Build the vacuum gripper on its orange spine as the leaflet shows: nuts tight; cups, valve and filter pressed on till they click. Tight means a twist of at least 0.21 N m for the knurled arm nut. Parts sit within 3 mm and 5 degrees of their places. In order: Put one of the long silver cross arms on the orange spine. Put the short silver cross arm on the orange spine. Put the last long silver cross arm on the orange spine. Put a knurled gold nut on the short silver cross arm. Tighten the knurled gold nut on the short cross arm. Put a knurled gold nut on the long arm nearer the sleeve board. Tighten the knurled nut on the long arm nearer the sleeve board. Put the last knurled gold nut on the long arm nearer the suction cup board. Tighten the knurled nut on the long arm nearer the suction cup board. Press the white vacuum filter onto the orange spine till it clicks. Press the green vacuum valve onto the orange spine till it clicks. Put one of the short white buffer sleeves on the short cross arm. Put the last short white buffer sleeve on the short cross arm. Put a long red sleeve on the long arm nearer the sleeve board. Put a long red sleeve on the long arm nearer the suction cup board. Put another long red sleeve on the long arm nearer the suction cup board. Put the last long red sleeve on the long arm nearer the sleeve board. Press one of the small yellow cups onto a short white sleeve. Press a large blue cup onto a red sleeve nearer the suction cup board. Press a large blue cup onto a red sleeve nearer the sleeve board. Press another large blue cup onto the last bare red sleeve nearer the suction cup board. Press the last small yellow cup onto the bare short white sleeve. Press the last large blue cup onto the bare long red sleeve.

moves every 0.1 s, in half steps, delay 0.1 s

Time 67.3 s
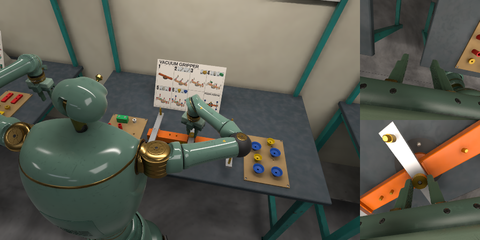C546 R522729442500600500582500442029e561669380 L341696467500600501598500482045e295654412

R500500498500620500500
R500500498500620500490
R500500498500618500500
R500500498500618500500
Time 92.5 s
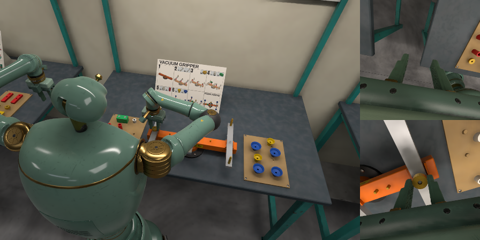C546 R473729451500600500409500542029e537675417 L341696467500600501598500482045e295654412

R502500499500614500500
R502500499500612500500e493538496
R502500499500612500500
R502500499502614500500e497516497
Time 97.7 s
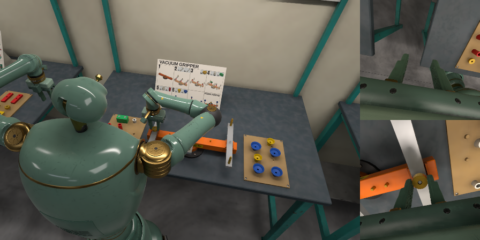C546 R473729451500600500406500534029e538670417 L341696467500600501598500482045e295654412

R502500499500618500500
R502500499500620500500
R502500499500618500500
R502500499500618498500
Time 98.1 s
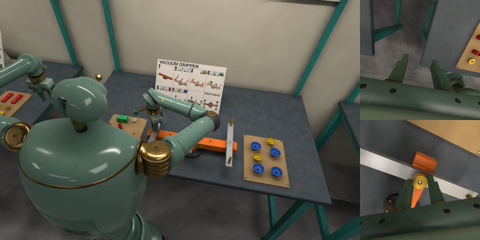C546 R473729451500600500479500598029e537679416 L341696467500600501598500482045e295654412

R502502499500618498500
R500502498502610500500e491540494
R500502498502568500500
R500502500500524500490
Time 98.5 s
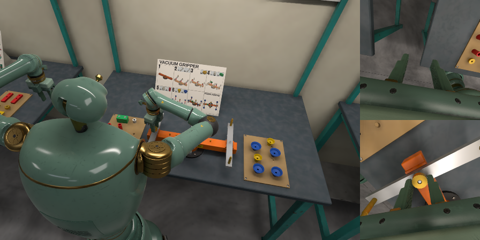C546 R473729451501600500551500586029e536684416 L341696467500600501598500482045e295654412

hold
R500502500500500500500
hold
hold
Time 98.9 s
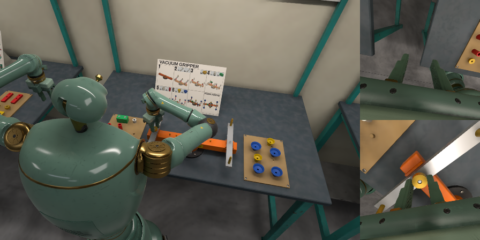C546 R473729450501600500561500579029e536686415 L341696467500600501598500482045e295654412

R500502500500448500514
R500500500500398500512
R500500500498380500500
R500498500498382500500
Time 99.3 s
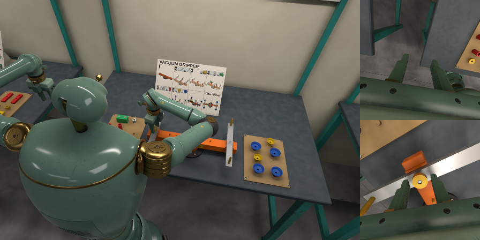C546 R473729451500600500529500596040e537683416 L341696467500600501598500482045e295654412

R500498500500380500500
R500498500500380500500
R499500498500382500500
R499500498500382500500
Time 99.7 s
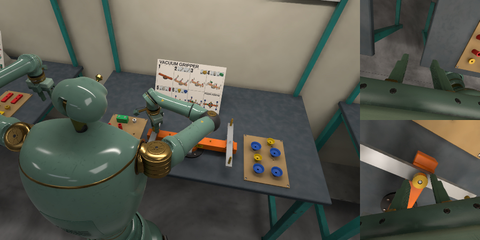C546 R473729451501600500443501582041e537675417 L341696467500600501598500482045e295654412

R500498500500382500500
R500498500500382500500
R500498500500382500500
R500498500500382500500
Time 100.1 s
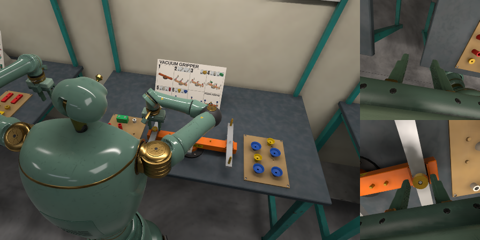C546 R473729451501600500400501508041e538669418 L341696467500600501598500482045e295654412

R500498500498382500500
R500498498498382500500
R498498500500380500500
R498500500500382500500
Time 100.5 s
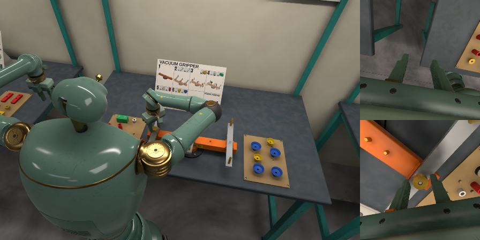C546 R474729451501600500432501427041e537662418 L341696467500600501598500482045e295654412

R500500500500382500500
R500498498498382500500
R500498498498382500500
R500498500500382500500
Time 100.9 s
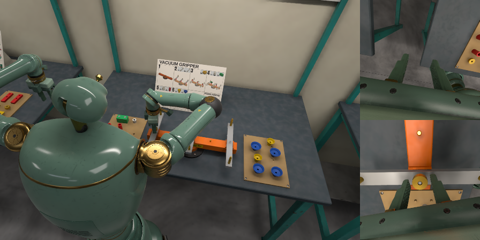C546 R473729451501600500514500401041e536657419 L341696467500600501598500482045e295654412

R500498500500382500500
R500500498498382500500
R500500500498382500500
R500498500500384500500
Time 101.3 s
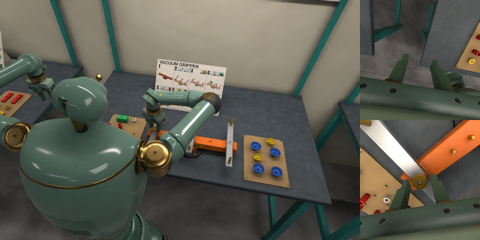C546 R473729451501600500586500449041e535652419 L341696467500600501598500482045e295654412

R500498498500382500500
R500500498500398500481
R498500500500480500500
R500498500500568500500
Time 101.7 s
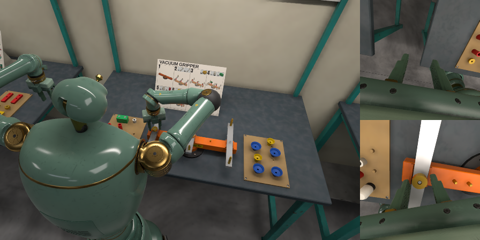C546 R473729450500600500595500530039e534648419 L341696467500600501598500482045e295654412

R500498500500610500500
R500498500500620500500
R500498500500620500500
R502498500500620500490
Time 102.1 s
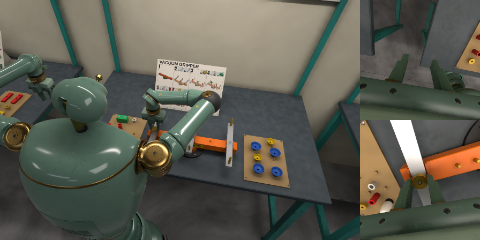C546 R473729450500600500594500465029e535651419 L341696467500600501598500482045e295654412

R502498500502620500500
R502498500502618500500
R502498500500618500500
R502498499500620500500
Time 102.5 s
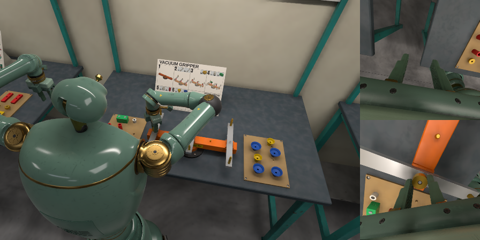C546 R473730451500600500531500405029e536656419 L341696467500600501598500482045e295654412

R502498499502620500500
R502498499500620500500
R502498499500618500500
R502498499500618498500
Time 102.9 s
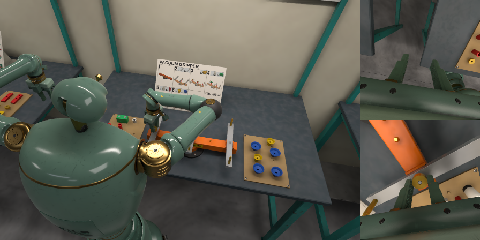C546 R473730451500600500445500417029e537661418 L341696467500600501598500482045e295654412

R502498499500618498500
R503498497500618500500
R503498497500620500500
R503498497500618498500
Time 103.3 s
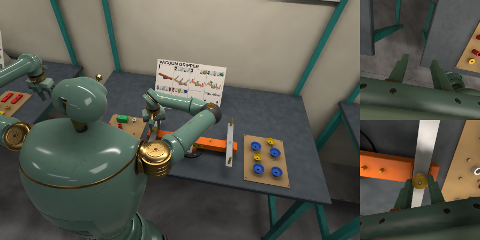C546 R473730451500600500400500491029e538667418 L341696467500600501598500482045e295654412

R501498496500618500500
R501498496500618500500
R500498498500620500500
R500498498500616500500
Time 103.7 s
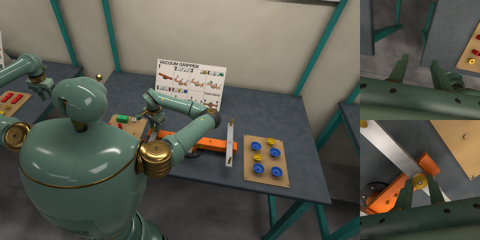C546 R473730451500600500431500572029e538673417 L341696467500600501598500482045e295654412

R500498498502618500500
R500500498502618500500
R500500498502620500500e493540494
R500500498502602500514
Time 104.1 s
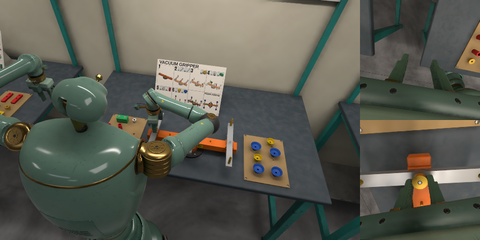C546 R473730451501600500512500599029e537680416 L341696467500600501598500482045e295654412

R500500498500520500511
R500500498500430500500
R500498500500388500500
R500498500500382500500
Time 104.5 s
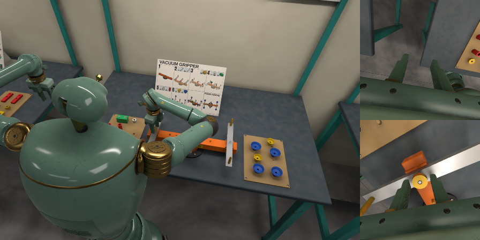C546 R473730451501600500528500596040e537682416 L341696467500600501598500482045e295654412

R500498500500382500500
R500500498498382500500
R500500498498380500500
R498498500500382500500
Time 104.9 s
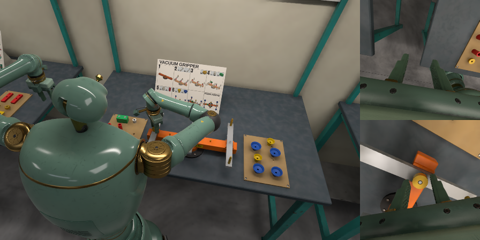C546 R474730451501600500443501582040e538675417 L341696467500600501598500482045e295654412

R498498500500384500500
R500498500500380500500
R500498500500380500500
R500498498500382500500
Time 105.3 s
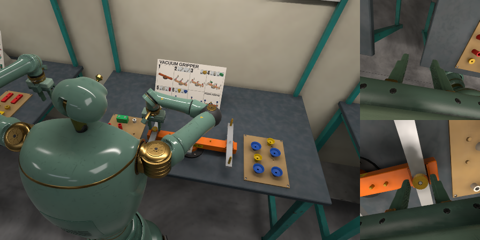C546 R473730451501600500400501508040e538668418 L341696467500600501598500482045e295654412

R500498498498382500500
R500498500498380500500
R500498500500382500500
R500498500500382500500
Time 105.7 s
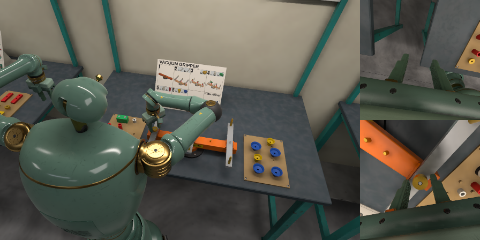C546 R473730451501600500432501427040e537662419 L341696467500600501598500482045e295654412

R500498500500380500500
R498500500498382500500
R499500498498382500500
R500498498500382500500
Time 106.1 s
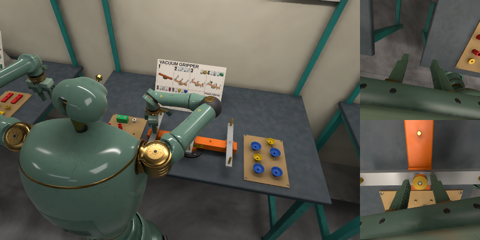C546 R473730451501600500514500401040e536657419 L341696467500600501598500482045e295654412

R500498498500382500500
R500498500498382500500
R500498500498382500500
R500500500500380500500
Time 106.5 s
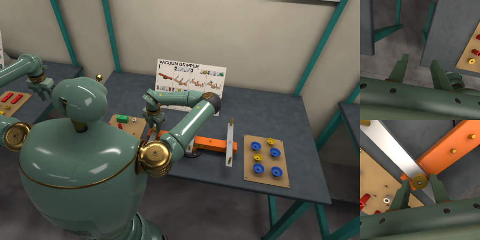C546 R473730451501600500586500448040e535652419 L341696467500600501598500482045e295654412

R500500498500380500500
R500498500500390500500
R500498498498434500500
R500498500500478500500
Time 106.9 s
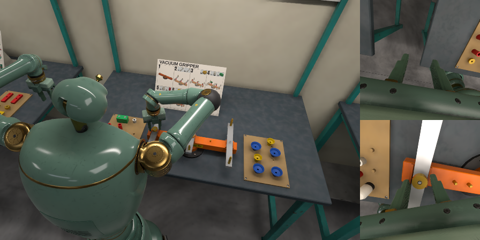C546 R473730451500600500594500533040e534648419 L341696467500600501598500482045e295654412

R500500500500496500500
R500500498
hold
R500500498500510500481
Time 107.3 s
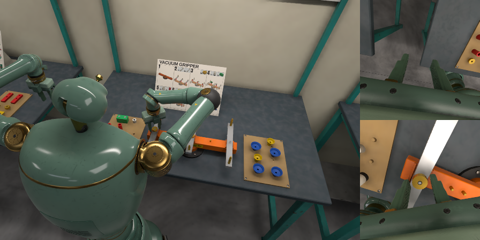C546 R473730451500600500590500543040e533648419 L341696467500600501598500482045e295654412

R500500500500550500500
R500498500500594500500
R500498500500614500500
R500498500502618500500
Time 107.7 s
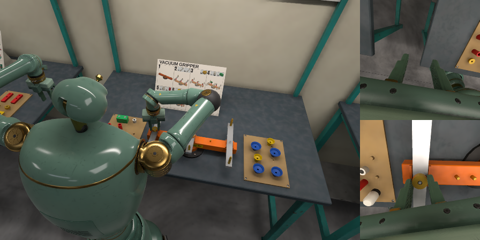C546 R473730451500600500600500497029e534649419 L341696467500600501598500482045e295654412

R500498500502620500500
R500498500500620500500
R502498500500618500500
R502498500500620500500
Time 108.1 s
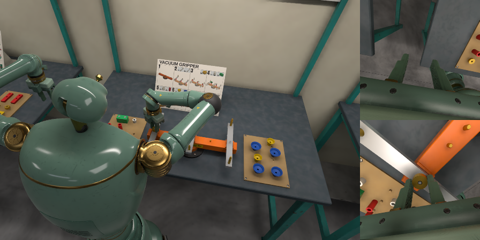C546 R473730451500600500561500420029e535654419 L341696467500600501598500482045e295654412

R502498499502620500500
R502498499502618500500
R502498499500620500500
R502500499500618500500
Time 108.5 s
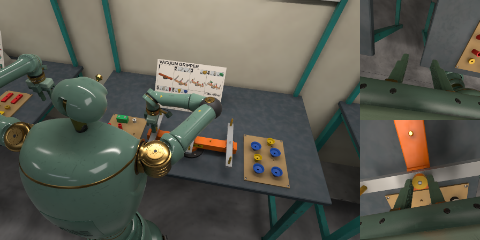C546 R473730451500600500476500403029e537659419 L341696467500600501598500482045e295654412

R502500499500620500500
R502500499500618500500
R502500499500618500500
R502500499500620500500
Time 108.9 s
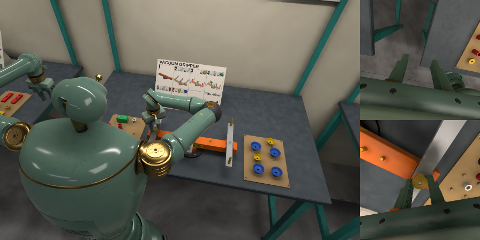C546 R473730451500600500405500468029e537665418 L341696467500600501598500482045e295654412

R502500499500620500500
R502500499500618500500
R502500499500618500500
R502500499502618500500
